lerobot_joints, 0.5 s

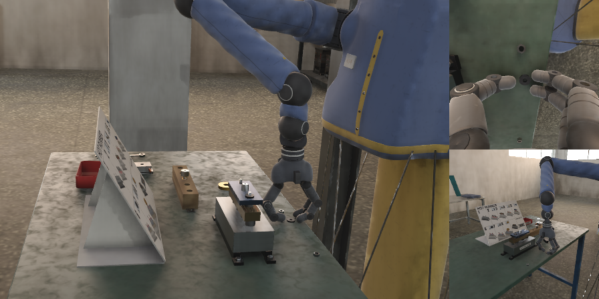R joints 101 -3 -117 119 -59 0 40, 453 172 4, -6 2 -100, -98 20 6, 26, tips 0 -26 159, 15 22 160, -15 22 160. Torso joints 726. Base. Camera 1184 1356 604, -39 -88 -29, -92 39 5
{"j1.pos": 101.0, "j2.pos": -2.9, "j3.pos": -116.6, "j4.pos": 118.8, "j5.pos": -58.7, "j6.pos": -0.5, "j7.pos": 39.6, "grip.pos": 17, "thumb_x.pos": 0.0, "thumb_y.pos": -26.2, "thumb_z.pos": 159.2, "index_x.pos": 15.2, "index_y.pos": 22.2, "index_z.pos": 160.1, "middle_x.pos": -15.2, "middle_y.pos": 22.1, "middle_z.pos": 160.2, "t1.pos": 726.0, "forward.pos": 0.0, "left.pos": 0.0, "turn_left.pos": 0.0}

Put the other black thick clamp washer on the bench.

{"j1.pos": 107.5, "j2.pos": -1.0, "j3.pos": -111.0, "j4.pos": 120.1, "j5.pos": -60.7, "j6.pos": 7.5, "j7.pos": 40.6, "grip.pos": 12, "thumb_x.pos": 0.0, "thumb_y.pos": -23.6, "thumb_z.pos": 158.4, "index_x.pos": 15.2, "index_y.pos": 20.2, "index_z.pos": 160.0, "middle_x.pos": -15.2, "middle_y.pos": 20.2, "middle_z.pos": 160.0, "t1.pos": 724.8, "forward.pos": 0.0, "left.pos": 0.0, "turn_left.pos": 0.0}
